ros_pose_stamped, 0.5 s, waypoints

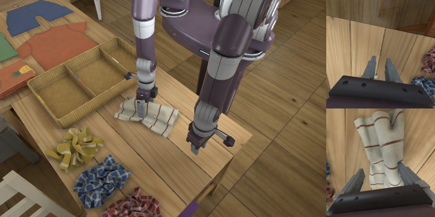R 390 -21 66, 15 8 -99, -88 -45 -17, 94. L 399 279 121, 1 0 -100, 100 0 1, 28. Base. Camera 743 462 831, -42 -44 -79, -72 69 -1
right_pose: {position: {x: 0.3898, y: -0.0211, z: 0.0659}, orientation: {x: -0.850, y: 0.519, z: -0.045, w: 0.072}}
right_gripper: {position: 0.0940}
left_pose: {position: {x: 0.3993, y: 0.2785, z: 0.1213}, orientation: {x: 0.708, y: 0.706, z: 0.002, w: 0.001}}
left_gripper: {position: 0.0282}
base: {forward: 0.0000, left: 0.0000, turn_left: 0.000}

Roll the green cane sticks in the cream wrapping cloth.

right_pose: {position: {x: 0.4052, y: -0.0137, z: 0.0679}, orientation: {x: -0.853, y: 0.520, z: -0.026, w: 0.041}}
left_pose: {position: {x: 0.3983, y: 0.2795, z: 0.1217}, orientation: {x: 0.708, y: 0.706, z: 0.002, w: 0.002}}
base: {forward: 0.0004, left: 0.0000, turn_left: 0.000}
